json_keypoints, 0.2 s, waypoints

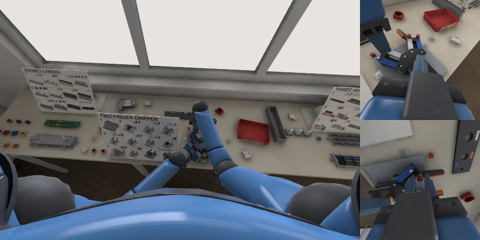R 520 -87 75, 0 0 -100, 100 -5 0, 26. L 409 -126 91, 54 -66 -51, -77 -63 0, 0. Base. Camera 96 2 886, 52 1 -86, 2 -100 0
{"right": {"points": [520.2, -86.1, 195.2, 496.9, -85.5, 75.3, 542.7, -87.6, 75.1]}, "left": {"points": [343.4, -46.7, 152.7, 401.0, -132.8, 91.4, 416.5, -120.1, 91.3]}, "base": [0.0, 0.0, 0.000]}

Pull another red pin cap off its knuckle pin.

{"right": {"points": [522.3, -86.2, 187.9, 499.0, -85.4, 68.0, 544.8, -87.5, 67.9]}, "left": {"points": [344.4, -46.8, 146.0, 401.0, -131.9, 82.4, 416.6, -119.2, 82.3]}, "base": [0.1, 0.1, 0.000]}
